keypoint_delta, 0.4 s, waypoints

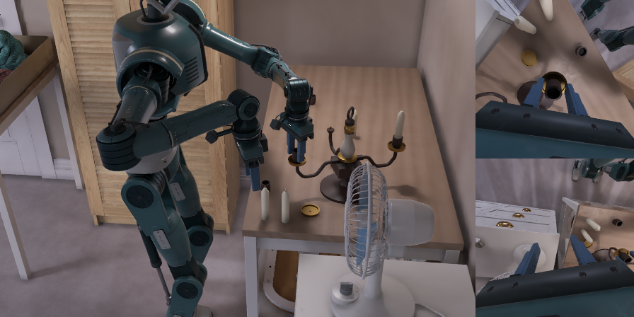R 8 858 1236, 9 100 1, -22 1 98, 60. L 140 963 1506, 0 100 0, -47 0 88, 42. Base. Camera 1940, -2 54 84, 100 3 0

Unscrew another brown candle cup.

R500500500 L501500501551499504449499497 B500500500
